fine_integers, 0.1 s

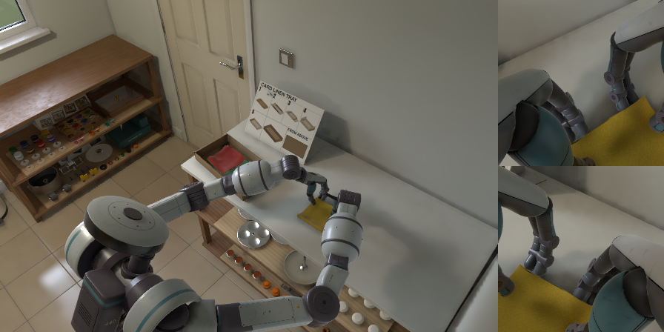R 973 -191 833, -12 24 -96, 97 21 -7, 32, tips 21 32 153, 30 84 155, 6 84 154. L 971 -91 834, -9 -25 -96, -99 13 6, 31, tips 21 -32 153, 30 -84 154, 6 -84 154. Base. Camera -57 -802 2293, 47 53 -71, 71 -70 -6
97298,-19143,83331,-18216,-22404,-1675,3157,2138,3214,15311,2983,8404,15480,591,8418,15441,97064,-9071,83351,19142,-21738,1858,3147,2136,-3215,15289,2963,-8409,15444,592,-8395,15434,0,0,0

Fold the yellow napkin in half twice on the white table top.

97698,-19019,83430,-18261,-22543,-1972,3878,2145,2928,15311,2981,8678,15480,593,8692,15441,97505,-9094,83455,19188,-21841,2068,3906,2142,-2926,15291,2961,-8684,15444,593,-8669,15434,13,-9,3
